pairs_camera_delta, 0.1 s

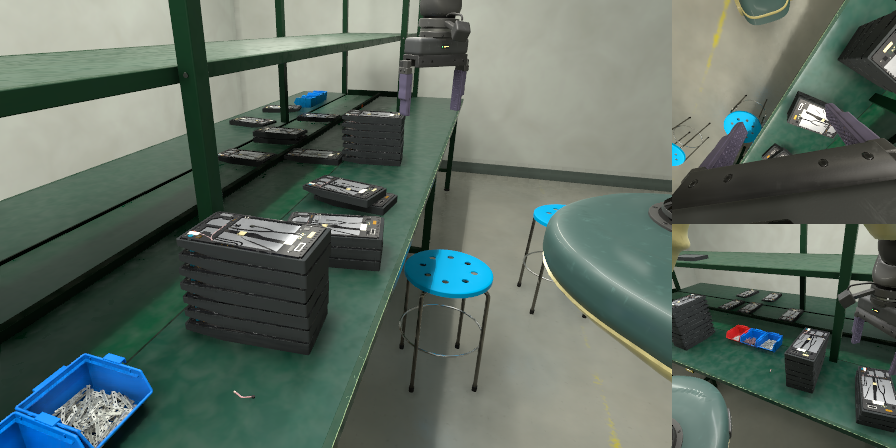R 182 -225 834, 0 91 42, -89 19 -41, 110. Camera 1286, 0 -91 -42

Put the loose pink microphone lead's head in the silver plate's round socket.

position x=+0 y=+0 z=+0 grip=-17
